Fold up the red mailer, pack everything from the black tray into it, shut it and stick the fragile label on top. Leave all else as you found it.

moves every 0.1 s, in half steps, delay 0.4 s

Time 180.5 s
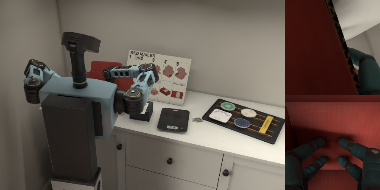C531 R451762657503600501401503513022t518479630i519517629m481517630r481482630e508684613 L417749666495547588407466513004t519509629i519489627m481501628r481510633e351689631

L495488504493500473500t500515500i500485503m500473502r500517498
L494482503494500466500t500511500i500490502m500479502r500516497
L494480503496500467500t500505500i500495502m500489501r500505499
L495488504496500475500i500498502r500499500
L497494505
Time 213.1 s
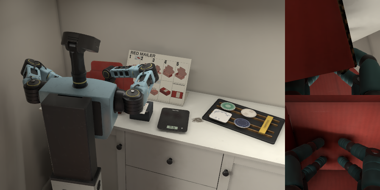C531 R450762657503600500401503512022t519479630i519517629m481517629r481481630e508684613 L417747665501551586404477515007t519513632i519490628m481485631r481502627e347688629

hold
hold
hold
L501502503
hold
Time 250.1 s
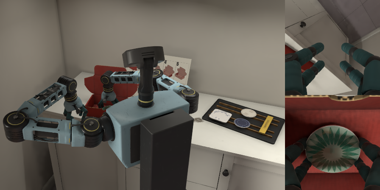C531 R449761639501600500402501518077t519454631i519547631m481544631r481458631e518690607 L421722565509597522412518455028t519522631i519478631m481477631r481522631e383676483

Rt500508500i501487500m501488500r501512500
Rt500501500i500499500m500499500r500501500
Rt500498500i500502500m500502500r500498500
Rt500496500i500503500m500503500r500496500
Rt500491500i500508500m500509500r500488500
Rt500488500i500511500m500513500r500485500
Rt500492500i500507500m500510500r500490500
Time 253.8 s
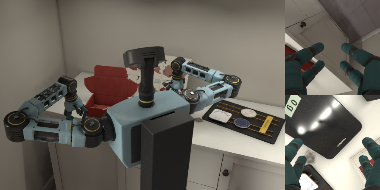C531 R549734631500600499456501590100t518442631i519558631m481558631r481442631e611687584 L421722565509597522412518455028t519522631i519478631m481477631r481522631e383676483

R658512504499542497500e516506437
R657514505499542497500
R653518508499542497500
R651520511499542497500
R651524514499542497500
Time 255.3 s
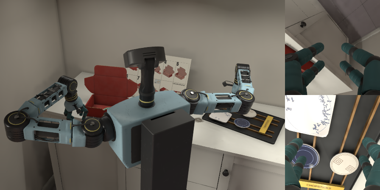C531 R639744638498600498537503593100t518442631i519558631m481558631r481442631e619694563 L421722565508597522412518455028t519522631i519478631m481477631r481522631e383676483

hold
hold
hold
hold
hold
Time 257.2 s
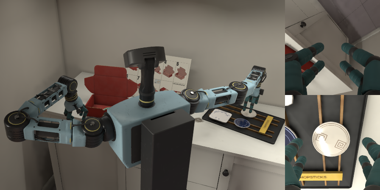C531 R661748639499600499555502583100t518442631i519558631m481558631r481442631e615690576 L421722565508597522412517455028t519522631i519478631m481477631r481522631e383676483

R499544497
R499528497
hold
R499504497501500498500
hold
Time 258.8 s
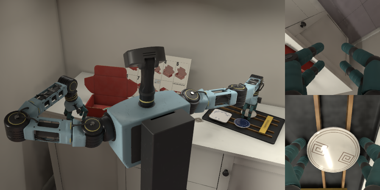C531 R660761638500600499555501583088t518448631i519552631m481553631r481447631e615692575 L421722565508597522412517455028t519522631i519478631m481477631r481522631e383676483

Rt500499500m500496500r500504500
Rt500502500i500495500m500497500r500503500
Rt500509500i500485500m500488500r500511500
Rt500515499i500477499m500480499r500520499
Rt500516499i500475498m500477499r500524499
hold
Rr500522499
Ri500475498m500477499
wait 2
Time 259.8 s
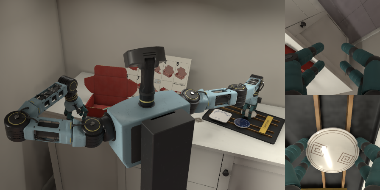C531 R660761638500600499555501583075t518455631i519546631m481546631r481454631e615693575 L421722565508597522412517455028t519522631i519478631m481477631r481522631e383676483

R499492497
R499484495
R500468496
R499452497
R499436497
R499432497
R499446497
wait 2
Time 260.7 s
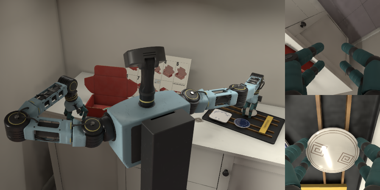C531 R660757638500600499555501583074t519455631i519546631m481546631r481455631e616692574 L421722565508597522412517455028t519522631i519478631m481477631r481522631e383676483

hold
hold
R475492495500494500500e508510482
R448488493500486500500e512520459
R412480488500476500500
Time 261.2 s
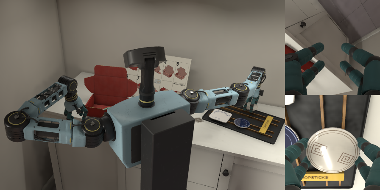C531 R660748638500600499555501583074t519455631i519546631m481546631r481455631e616690574 L421722565508597522412517455028t519522631i519478631m481477631r481522631e383676483

R385476484500470500500
R365472482500464500500
R357470479499462502500
R354470480500460504500
R354472480500460504500
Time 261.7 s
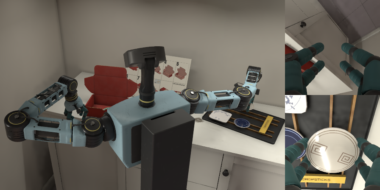C531 R654747637500600498550501586074t519455631i519546631m481546631r481455631e618693568 L421722565508597521412517455028t519522631i519478631m481477631r481522631e383676483

R353474482498460503500e501508487
R351472483499460502500e499510497
R350472484499460502500
R349472486499460502500
R351476485498460503500
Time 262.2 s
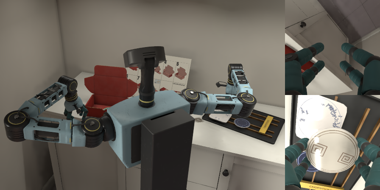C531 R624741634501600499524501597074t519455631i519546631m481546631r481455631e620695557 L421722565508597521412517455028t519522631i519478631m481477631r481522631e383676483

R350480487498460503500
R351484490498460503500
R350488492499460502500e484486567
R349490493499458502500
R349490493501458503500
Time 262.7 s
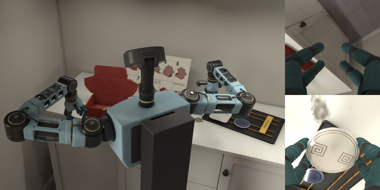C531 R595736632502600499498501600074t519455631i519546631m481546631r481455631e620695559 L421722565508597521412517455028t519522631i519478631m481477631r481522631e383676483

R348492495501460503500
R350492496499460502500
R351494497499460502500
R353496498499460502500
R353496498500460504500i501476498m501478499r501521499
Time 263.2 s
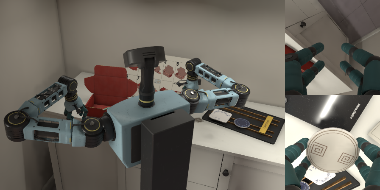C531 R565734631502600499471502596074t519455631i519546631m481546631r481455631e617691572 L421722565508597522412517455028t519522631i519478631m481477631r481522631e383676483

R353496498500460504500
R351496497500460504500e397464590
R350496496501460503500e389464584
R348496495501460503500e377464577
R345494496501460503500
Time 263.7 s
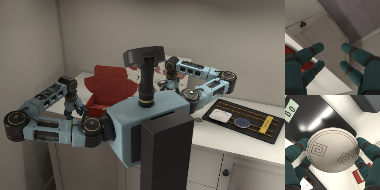C531 R536734632502600499446502584074t519455631i519546631m481546631r481455631e605684592 L421722565508597521412517455028t519522631i519478631m481477631r481522631e383676483

R346496499501460503500
R346498503501460503500
R348500507501460503500
R348502511501460503500i501476498m501478499r501522499
R350502515501460503500i501476498m501478499r501522499e349494509
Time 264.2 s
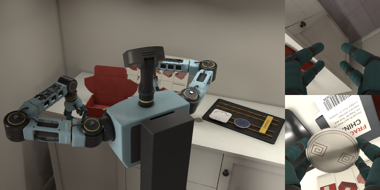C531 R507733631502600499426502567074t519455631i519546631m481546631r481455631e584677609 L421722565508597522412517455028t519522631i519478631m481477631r481522631e383676483

R354502517501460503500i501476498m501478499r501522499e349500498
R357502519502460504500t499514500i501476498m501478499r501521499
R361508521502460504500i501476498m501478499r501521499
R370526517502462504500i501476498m501478499r501521499
R386548513503468502500i501476498m501478499r501522499
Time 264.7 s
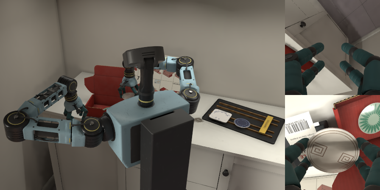C531 R477733634503600498411503545074t519455631i519545631m481546631r481455631e556675616 L421722565508597522412517455028t519522631i519478631m481477631r481522631e383676483

R422582508503478502500i501476498m501478499r501522499
R456608504i501476498m501478499r501522499
R486612501i501476498m501478499r501521499
R500598500i501476498m501478499r501522499
R504576498i501476498m501478499r501522499e491534495
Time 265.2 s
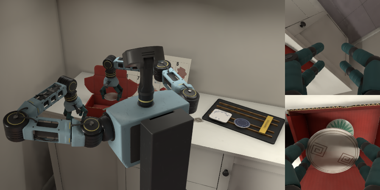C531 R452738638503600499402503521074t518455631i519545631m481546631r481455631e526679611 L421722565508597522412517455028t519522631i519478631m481477631r481522631e383676483

R504558498i501476498m501478499r501522499e494526494
R502536497i501476498m501478499r501522499e494514494
Ri501476498m501478499r501522499
Ri501476498m501478499r501522499
R503500499i501476498m502478499r502522499
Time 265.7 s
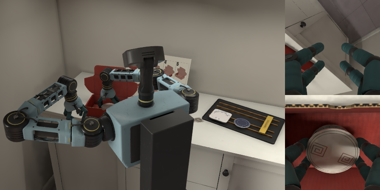C531 R448757638502600500402502518074t518455631i519545631m481546631r481455631e519689608 L421722565508597522412518455028t519522631i519478631m481477631r481522631e383676483

Ri501476498m502478499r502522499
Ri502477498m502478499r502522499
Rt500511500i501482499m501483500r501516500
Rt500504500i500494500m500494500r500505500
Rt500499500i500501500m500501500r500499500
Rt500497500i500503500m500503500r500497500
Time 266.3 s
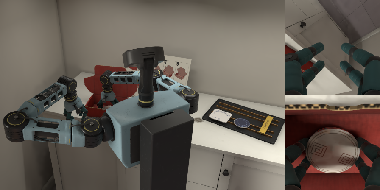C531 R448761638502600500402502518074t518455631i519545631m481546631r481455631e518691607 L421722565508597522412518455028t519522631i519478631m481477631r481522631e383676483

Rt500495500i500505500m500505500r500495500
Rt500487500i500512500m500512500r500488500
Rm500512500r500487500
Rt500494500i500506500m500505500r500494500
R503496499
R504480498t500501500r500502500
R504458498
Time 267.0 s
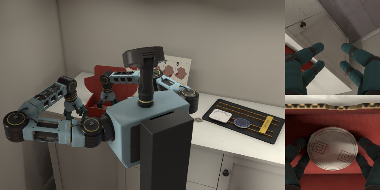C531 R448761638502600500402502518094t519445631i519554631m481555631r481445631e518691607 L421722565509597522412518455028t519522631i519478631m481477631r481522631e383676483

R505424499
R508394498
R518378497500504500500
R538378494500508500500e540438519
R573408489498520499500e580446530
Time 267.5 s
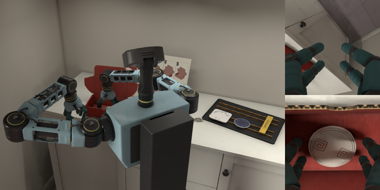C531 R448757638502600500402502518100t519442631i519558631m481558631r481442631e518690608 L421722565509597522412518455028t519522631i519478631m481477631r481522631e383676483

R609442484498530499500e617458538
R634472481498538499500e641472536
R648486477498542499500
R653492475498544499500
R655492476498544499500
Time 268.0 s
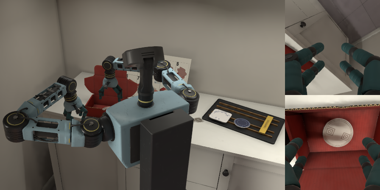C531 R454736637501600501403501524099t519442631i519558631m481558631r481442631e526679611 L420722565509597522412518455028t519522631i519478631m481477631r481522631e383676483

R655494476497544498500
R654496478497544498500
R653500483497544498500
R654504485497544498500e636516454
R656506486498544499500e635516439
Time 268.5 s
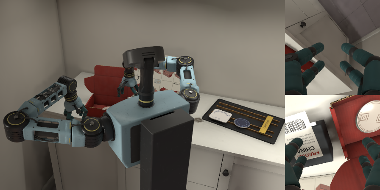C531 R482733634501600501413500550099t519442631i519558631m481558631r481442631e556675616 L421722565509597522412518455028t519522631i519478631m481477631r481522631e383676483

R656508486498544499500
R655510484498544499500
R654510481497544498500
R653510483497544498500
R652508484497544498500
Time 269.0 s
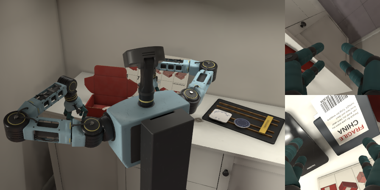C531 R512733631500600500432500573099t519442631i519558631m481558631r481442631e584677608 L421722565509597522412518455028t519522631i519478631m481477631r481522631e383676483

R651506486499544497500
R650504485499544497500
R650504485499544497500
R648504484498544496500e544538392
R649504482498544496500e531536398
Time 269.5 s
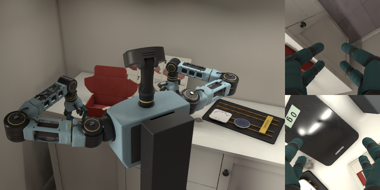C531 R542735629499600499456500590099t519442631i519558631m481558631r481442631e607685590 L421722565509597522412518455028t519522631i519478631m481477631r481522631e383676483

R649506482499544497500
R649508478498544499500e519514400
R649512475499544497500e514506404
R650518473499544497500
R649522475499544497500
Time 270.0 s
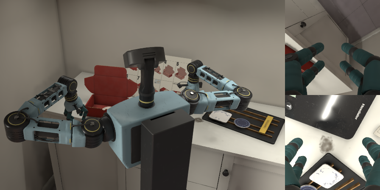C531 R571735627499600499484501599099t519442631i519558631m481558631r481442631e618693568 L421722565508597522412518455028t519522631i519478631m481477631r481522631e383676483

R650526473499544497500
R652528470499544497500
R653532468499544497500e496510451
R652532466499544497500
R645532466499542497500
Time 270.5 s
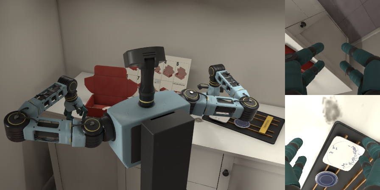C531 R600738623499600499514501599099t519442631i519558631m481558631r481442631e621695549 L421722565508597522412518455028t519522631i519478631m481477631r481522631e383676483

R637530466499540497500
R618524469501536498500
R592518473501528498500
R558510480502518497500
R530504488
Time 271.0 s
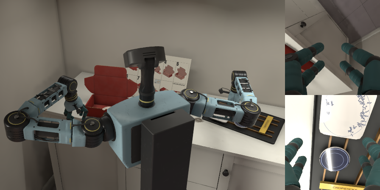C531 R630745617498600499542502591099t519442631i519558631m481558631r481442631e620697540 L421722565508597522412518455028t519522631i519478631m481477631r481522631e383676483

hold
hold
hold
hold
R499514495498500499500
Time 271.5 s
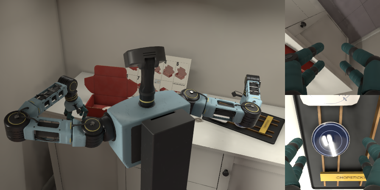C531 R644748613499600499555501584099t519442631i519558631m481558631r481442631e620696539 L421722565508597522412517455028t519522631i519478631m481477631r481522631e383676483

R497528489
R494544487
R494552487e496518491
R494550490e496522495
R497542494e497518498
R500528500500500500500
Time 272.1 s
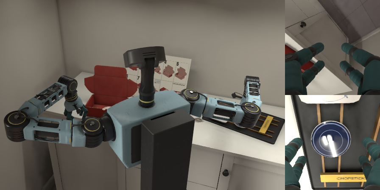C531 R644750612500600499555501583099t519442631i519558631m481558631r481442631e620696539 L421722565508597522412517455028t519522631i519478631m481477631r481522631e383676483

R502516504
R503508506
R503506506
R501506503
R500506500
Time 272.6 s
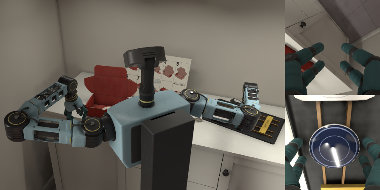C531 R644759611500600498555502583099t519442631i519558631m481558631r481442631e619699537 L421722565508597522412517455028t519522631i519478631m481477631r481522631e383676483

hold
hold
hold
Rt500506500i500494500m500496500r500505500
hold
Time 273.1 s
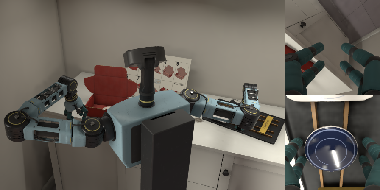C531 R644761613500600498555502583099t519442631i519558631m481558631r481442631e619700539 L421722565508597522412517455028t519522631i519478631m481477631r481522631e383676483

Rt500506500m500496500r500505500
Rt500506500i500495500m500496500r500505500
Rt500506500i500494500m500496500r500505500
Rt500506500i500494500m500496500r500505500
Rt500506500i500494500m500496500r500505500
Rt500500501i500499500m500496500r500505500
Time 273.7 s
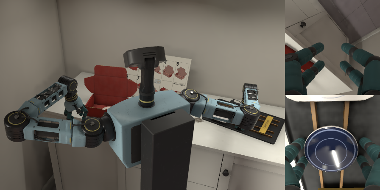C531 R644761612500600498555502583088t519449631i519553631m481554631r481447631e619700539 L421722565508597522412517455028t519522631i519478631m481477631r481522631e383676483

Rt500499500m500496500r500505500
Rt500504500i500495500r500503500
Rt500511500i500485501m500488501r500513501
Rt500516499i500476499m500479500r500522499
R499498497t500516499i500474499m500475499r500524498
hold
Ri500475498
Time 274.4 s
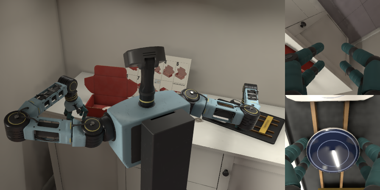C531 R644761612500600498555502583079t519454631i519548631m481549631r481453631e619700539 L421722565508597522412517455028t519522631i519478631m481477631r481522631e383676483

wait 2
R499492497
R499484497
R499468497
R499452497
R498436499
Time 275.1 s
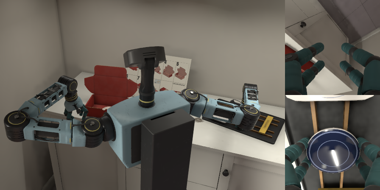C531 R644761612500600498555502583074t519457631i519546631m481547631r481456631e619700539 L421722565508597522412517455028t519522631i519478631m481477631r481522631e383676483

R498430499
R497446501
hold
hold
hold
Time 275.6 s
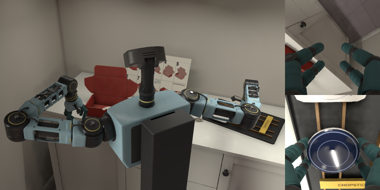C531 R644753612500600498555501583074t519457631i519546631m481547631r481456631e620698538 L421722565508597522412517455028t519522631i519478631m481477631r481522631e383676483

hold
R477494503500494500500
R451488509500486500500
R417480516500474500500e500502500
R392474523500466500500e500504507
R374470526500462500500e501506514
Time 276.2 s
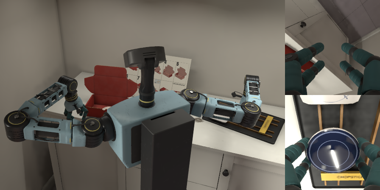C531 R644748613500600498555502583074t519457631i519546631m481547631r481456631e620696539 L421722565508597522412517455028t519522631i519478631m481477631r481522631e383676483

R364468527499460502500
R360468525499458502500
R361470524501458503500
R361470524501458503500
R361470524501458503500e501494563
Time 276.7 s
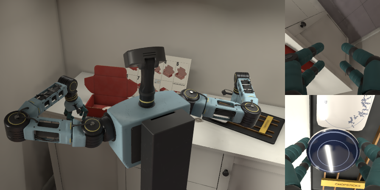C531 R629745616501600498541501591073t519457631i519546631m481547632r481456631e620696539 L421722565508597522412517455028t519522631i519478631m481477631r481522631e383676483

R359470524499458502500e499494573
R355472522499458502500
R353476519499458502500
R352482516501458503500
R352488511501458503500
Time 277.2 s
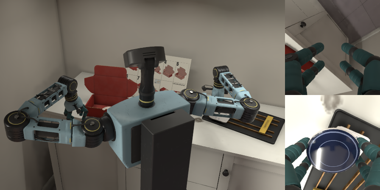C531 R601739622501600498514501599073t519457631i519546631m481547632r481456631e621695548 L421722565508597522412517455028t519522631i519478631m481477631r481522631e383676483

R353492507501456503500
R354496505499456502500
R355496506499458502500
R355496506501458503500
R354496508501458503500
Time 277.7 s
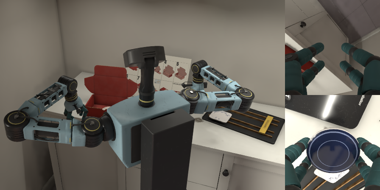C531 R576735626501600498488502599073t519457631i519546631m481547632r481456631e619691565 L421722565508597521412517455028t519522631i519478631m481477631r481522631e383676483

R353496507501458503500t499515499i501476498m501477499r501522498
R352496509501458503500
R351494506501458503500e394468596
R351494506501458503500
R353492507502458501500
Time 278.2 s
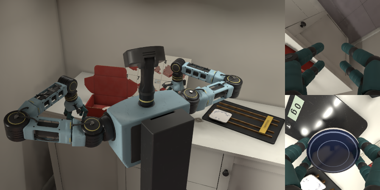C531 R544734628502600498458502591073t519457631i519546631m481547632r481456631e609685587 L421722565508597522412517455028t519522631i519478631m481477631r481522631e383676483

R354494508502458501500
R353496510501458503500i501476498m501478499r501522498
R352498511501458503500
R353498514501458503500
R354498517502456504500
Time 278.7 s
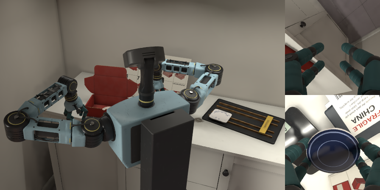C531 R518734630502600498436503577073t519457631i519546631m481547631r481456631e589680606 L421722565508597521412517455028t519522631i519478631m481477631r481522631e383676483

R356498518502456504500e355494511
R356498518502458504500i501476498m501478499r501522498
R356498518502458504500i501476498m501478499r501522498
R357502519503458502500i501476498m501478499r501522498
R370522517503462502500i501476498m501478499r501522498
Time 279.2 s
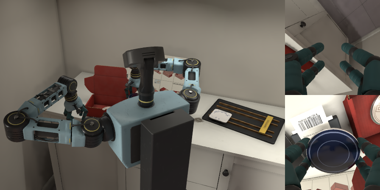C531 R486734633503600498415503553073t519457631i519546631m481547631r481456631e562678616 L421722565508597522412517455028t519522631i519478631m481477631r481522631e383676483

R390548515503468502500i501476498m501478499r501522498
R428586509502478504500i501476499m501478499r501522498
R460612505i501476499m501478499r501522498
R487614502i501476498m501478499r501522498e472552488
R501598503i501476498m501478499r501522498
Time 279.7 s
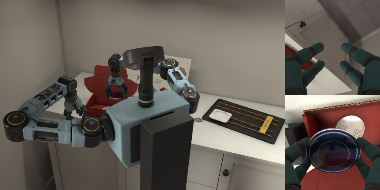C531 R461734636503600499404503529073t519457631i519546631m481547631r481456631e532678613 L421722565508597522412517455028t519522631i519478631m481477631r481522631e383676483

R503576502i501476498m501478499r501522498
R502556501i501476498m501478499r501522498
R502536501i501476498m501478499r501522498
Ri501476498m501478499r501522498
Ri501476499m501478499r501522498
